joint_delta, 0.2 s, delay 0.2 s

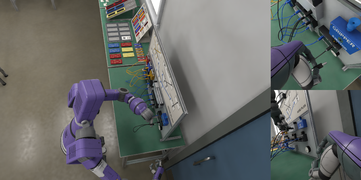R joints 59 47 -80 37 1 76 102, 475 -264 120, -10 86 -50, 80 37 47, 12, tips 18 28 106, 18 66 108, 6 43 74, -10 40 66. L joints 73 13 -58 92 45 -112 144, 497 -7 235, 14 -51 -85, -20 -86 48, 0, tips 18 -35 106, 19 -55 107, 7 -45 62, -10 -43 55. Torso joints 525. Base. Camera 167 -446 1576, 17 50 -85, 98 -19 8

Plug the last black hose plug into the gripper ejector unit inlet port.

R499497500495500503500501t500500500m500500499r500500499 L554494481394539547564499t501491495i501509494m500500500r500500500
